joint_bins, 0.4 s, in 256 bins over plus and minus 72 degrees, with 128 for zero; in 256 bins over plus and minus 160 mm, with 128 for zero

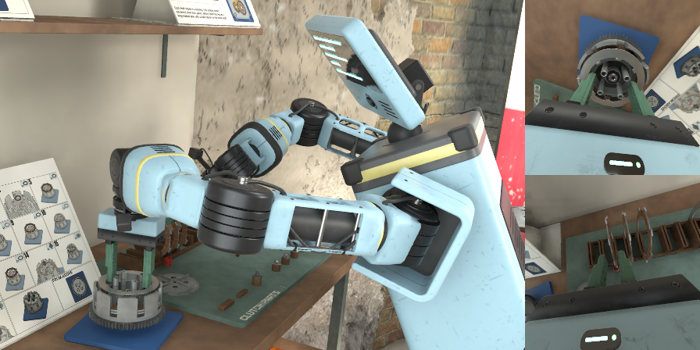R joints 132 3 -105 91 -121 79 -81, 598 40 127, 71 -6 -70, -9 -100 0, 21. L joints 133 55 -105 95 -81 89 136, 530 343 104, 0 0 -100, 99 13 0, 58. Torso joints 408. Base. Camera -59 1377 602, 31 -92 -24, -94 -34 9

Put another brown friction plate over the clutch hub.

126 128 127 125 127 126 127 68 128 128 128 128 128 128 128 148 128 128 128 128
